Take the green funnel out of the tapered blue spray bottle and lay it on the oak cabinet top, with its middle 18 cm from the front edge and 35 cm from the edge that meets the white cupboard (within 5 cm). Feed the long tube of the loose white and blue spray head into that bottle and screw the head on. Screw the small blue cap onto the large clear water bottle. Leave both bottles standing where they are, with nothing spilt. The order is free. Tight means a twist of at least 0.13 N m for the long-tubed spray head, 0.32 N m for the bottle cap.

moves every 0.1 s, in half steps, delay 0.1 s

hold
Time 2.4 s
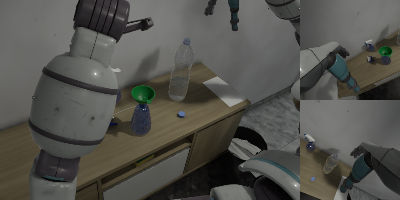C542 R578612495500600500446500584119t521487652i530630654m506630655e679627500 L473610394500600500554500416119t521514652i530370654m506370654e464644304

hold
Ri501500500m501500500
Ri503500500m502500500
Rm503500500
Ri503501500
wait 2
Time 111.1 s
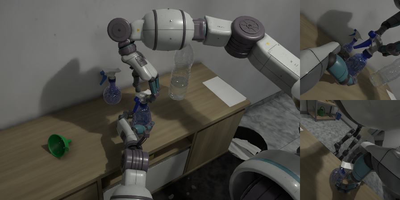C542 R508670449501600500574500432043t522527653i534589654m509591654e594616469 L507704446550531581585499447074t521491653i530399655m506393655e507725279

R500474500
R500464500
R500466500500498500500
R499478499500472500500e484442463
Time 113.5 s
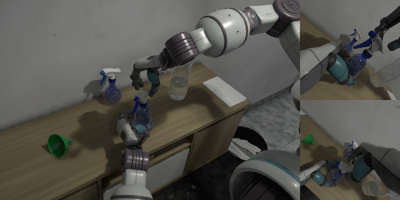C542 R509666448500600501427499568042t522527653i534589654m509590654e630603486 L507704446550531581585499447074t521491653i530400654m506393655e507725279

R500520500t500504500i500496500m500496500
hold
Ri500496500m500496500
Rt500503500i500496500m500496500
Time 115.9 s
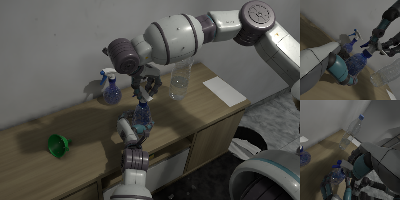C542 R509670448500600500583500556022t521535653i533576654m508579654e593598459 L507704446551531581585499447074t523491653i530399654m506393655e507725279

R498500504499574499500e482502481
R498500504499556499500
R497500503500546500500
R500500503500542500500
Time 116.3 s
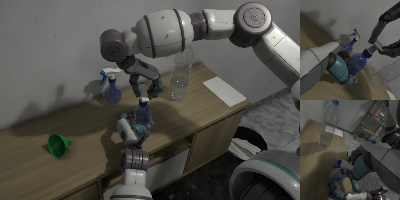C542 R508670448500600500600500505022t521535653i533576654m508579654e588598455 L507704446551531581585499447074t523490653i530399654m506393655e507725279

R500500503500542500500e502524517
R498500504499542501500
R498502504499540501500e509532527
R500502503500540500500e510544534
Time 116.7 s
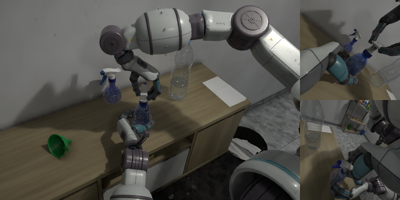C542 R508670449500600501597500475022t521535653i533576654m509580654e589602458 L507704446551531581585499447074t523490653i531399655m506393655e507725279

R500502503499542499500e514554539
R500502503497542500500e513550537
R500502503499542501500e520542536
R500502503500542500500e520540533 Lt497485499i499510499
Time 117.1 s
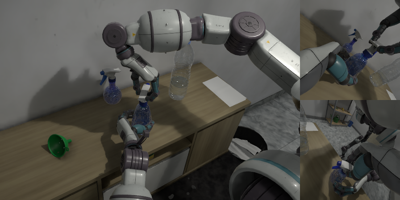C542 R508670449501600500586499449022t519535653i533575654m509581655e591611464 L507704446551531581585499447074t523490653i531399655m506393655e506725279

R498500504500542500500
R498502504499538501500
R500502503499526501500
Rt508517496i500495499m499487496 L500502500
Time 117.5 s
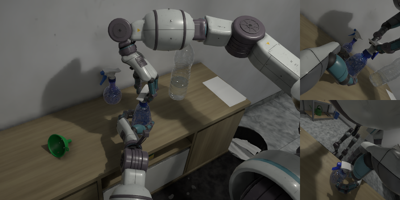C542 R508670449501600500569500427022t517536653i533575654m509582655e595616470 L507704446551531580585499447074t522490653i530399655m506393655e506725279

hold
hold
Rt510517496m499487496
hold
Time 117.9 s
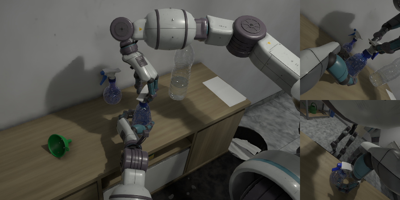C542 R509670449501600499566499425022t516536653i534574654m509583655e596616471 L507704446551531580584499446074t522490653i530398655m506392655e506724279

hold
Rt511517495i499496498
hold
hold
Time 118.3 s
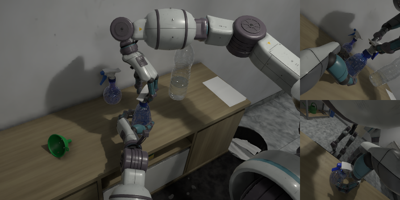C542 R509670449501600499566499425022t517536653i534574654m510583655e596616471 L507704446551531580584499446074t522490653i530398655m506392655e506724279

hold
Rt512517496
hold
hold
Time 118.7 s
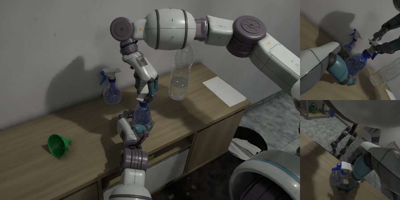C542 R509671449501600499566499425023t517536652i533574654m510583655e596616471 L507704446552531580584499446074t521490653i530398655m506392655e506724279

hold
Rt513518496
hold
hold
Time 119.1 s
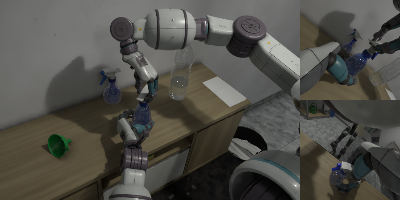C542 R509671449501600499566499425023t518536653i534575654m510583655e596616471 L507704446552531580584499446074t521490653i530398655m506392655e505724279

hold
R498502504501494501500t510513497i499496499m499490497
R500500503501484501500t503504499i500499500m500496499
R499500501500476500500t499500500i500501500m500501500
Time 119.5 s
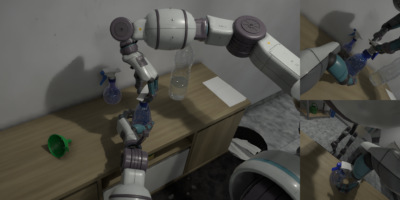C542 R509670449500600499568499427023t519536653i534575654m510583655e596616470 L507704446552531580584499446074t521490653i530398655m506392655e505724279

R499500501501474499500t499499500 Lt499490500i499508500m501505500
R497494500501482499500m500502500 Lt500496500i500503500m500502500
R500482500m499500500 Lt499500500i500499500m500499500
R500462500t500498500i500500499m500502500e499466487 Lt499500500
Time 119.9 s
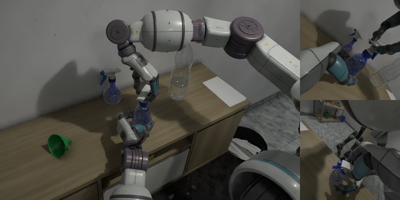C542 R508670449501600499579499439026t518534653i534577654m510584655e593616468 L507704446551531580585499447075t522491653i530398655m506392655e506725279

R500446500e505442479 Lt499500500i500499500m500498500
R502440496t501495500i500506500m500505500e504434475 Lt499500500i500499500
R506444495500496500500t502493500i500511501m500507500e508434473 Lt500502500i500496500m500496500
R513452491500484500500t503491500i500514501m500509499e508426468 Lt500506500i500490500m500494500
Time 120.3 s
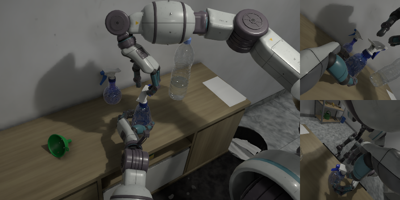C542 R509660449501600500579499439030t518532653i534578653m510586655e593606464 L507704446551531581585499447079t522492653i530397655m506390655e507725279

R522460485500472500500t502490500i500514500m500510499e511418462 L497498497t500509500i500487500m500491500
R531466477500466500500t502489500i500513500m500510500e517422465 L488490478t500510500i500487500m500490500
R536466474500464500500t501488500i500512500m499511500e521428470 L476482459t500510500i500489500m500489500
R536466474501464499500t501488500i500512500m500511500e521434470 L469480452t500510500i499490500m500489500
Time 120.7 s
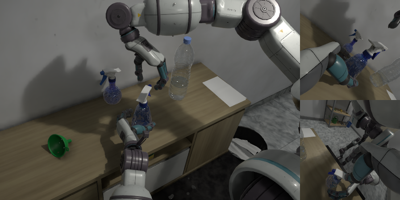C542 R513652446500600500589500454056t521520653i534595654m510598654e595590457 L506704445550531581585499447098t522501653i530383655m506381655e506724277

R533466477501464499500t500488500i500511500m500511500e522438468 L469480452t500510499i500491499m500492500
R533468477500466500500t500490500i500510500m500510500e522442471 L469478449
R535468473500466500500m500506500e529446476 L472472444i500497499
R536466474501464499500m500502500e528450477 L481460436
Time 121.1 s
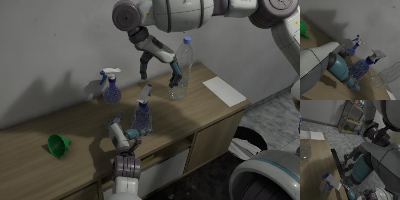C542 R521644440500600500598500481086t521505653i534611654m509613655e602574450 L498699433550531581585499447119t521513652i530371654m506370655e502707261

R536466474500464497500e529454478 L490450430e511434430
R536466474499464499500i500501500e532456481 L496444425e535464435
R533470477500468500500e530462486 L498446428e545480439
R522482485501480499500e519478491 L500464453e530486461
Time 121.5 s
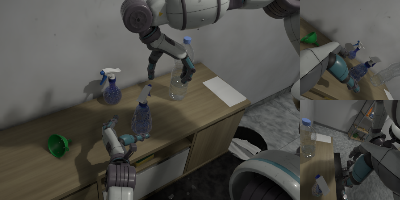C542 R528638435500600500600500504090t521503653i534613654m509613654e607567447 L496690420550531581585500447119t521514652i530372654m506370655e506699251

Re506492495 L501486483e508490485
R497502503 Le500496497
hold
R500500500500500500500 L500500500
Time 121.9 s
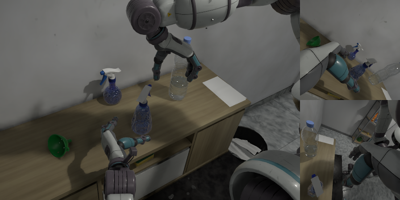C542 R530636433501600501599499513090t521503653i534613654m509613654e610564446 L496685414550531581585499447119t521514652i530372654m506370655e510697246

hold
L501498499
hold
L500500500
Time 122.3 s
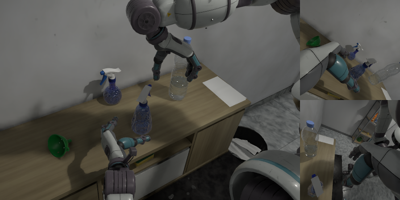C542 R531635433500600501599499513090t521503653i534613654m509613654e610564446 L497685414550531581585500447119t521514652i530372654m506370655e509697245

hold
L501500499
hold
hold
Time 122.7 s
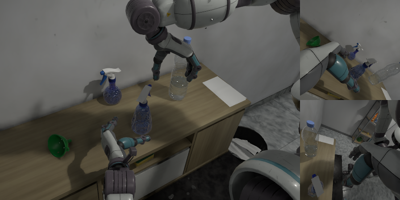C542 R530636433501600501599499513090t521503653i534613654m509613654e610564446 L497685414550531581585499447119t521514652i530372654m506370655e510697245

hold
hold
hold
hold
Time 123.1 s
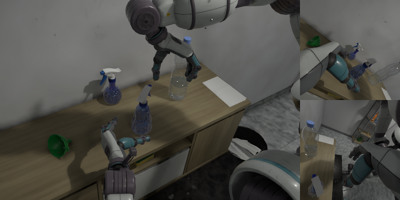C542 R530636433501600501599499513090t521503653i534613654m509613654e610564446 L497685414550531581585499447119t521514652i530372654m506370655e510697245

hold
hold
hold
hold
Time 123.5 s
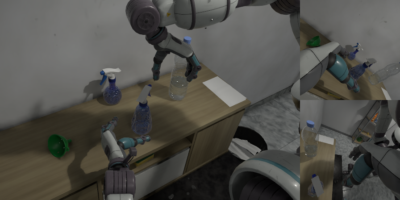C542 R530636433501600501599499513090t521503653i534613654m509613654e610564446 L497685414550531581585499447119t521514652i530372654m506370655e510697245

hold
hold
hold
hold
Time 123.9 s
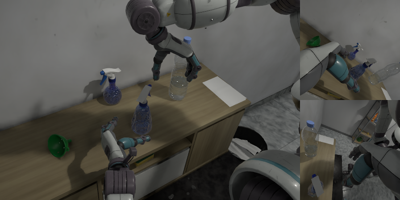C542 R530636433501600501599499513090t521503653i534613654m509613654e610564446 L497685414550531581585499447119t521514652i530372654m506370655e510697245

hold
hold
hold
hold
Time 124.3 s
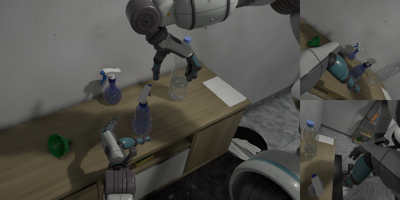C542 R530636433501600501599499513090t521503653i534613654m509613654e610564446 L497685414550531581585499447119t521514652i530372654m506370655e510697245

hold
hold
hold
hold
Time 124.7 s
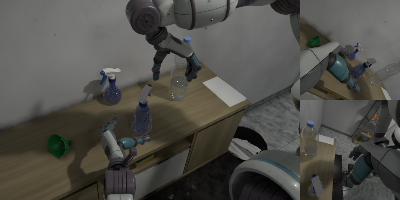C542 R530636433501600501599499513090t521503653i534613654m509613654e610564446 L497685414550531581585499447119t521514652i530372654m506370655e510697245

hold
hold
hold
hold
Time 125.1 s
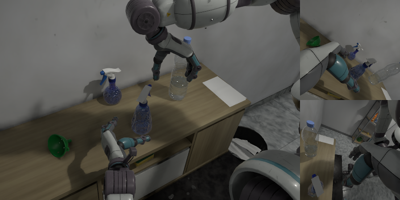C542 R530636433501600501599499513090t521503653i534613654m509613654e610564446 L497685414550531581585499447119t521514652i530372654m506370655e510697245

hold
hold
hold
hold
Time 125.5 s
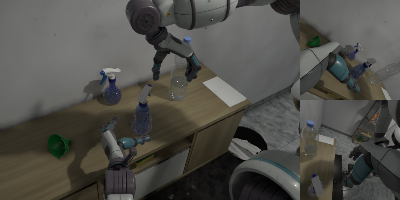C542 R530636433501600501599499513090t521503653i534613654m509613654e610564446 L497685414550531581585499447119t521514652i530372654m506370655e510697245

hold
hold
hold
hold
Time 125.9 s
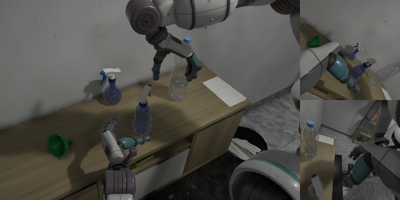C542 R530636433501600501599499513090t521503653i534613654m509613654e610564446 L497685414550531581585499447119t521514652i530372654m506370655e510697245

hold
hold
hold
hold
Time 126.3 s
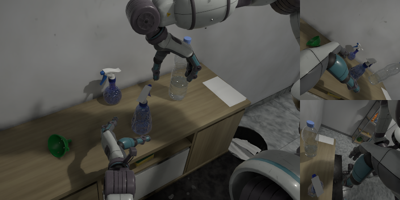C542 R530636433501600501599499513090t521503653i534613654m509613654e610564446 L497685414550531581585499447119t521514652i530372654m506370655e510697245

hold
hold
hold
hold
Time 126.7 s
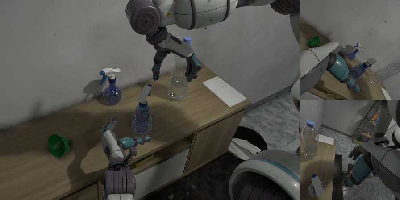C542 R530636433501600501599499513090t521503653i534613654m509613654e610564446 L497685414550531581585499447119t521514652i530372654m506370655e510697245

hold
hold
hold
hold
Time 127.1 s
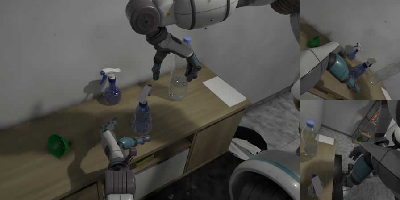C542 R530636433501600501599499513090t521503653i534613654m509613654e610564446 L497685414550531581585499447119t521514652i530372654m506370655e510697245

hold
hold
hold
hold
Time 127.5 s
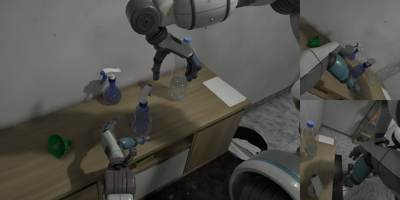C542 R530636433501600501599499513090t521503653i534613654m509613654e610564446 L497685414550531581585499447119t521514652i530372654m506370655e510697245

done
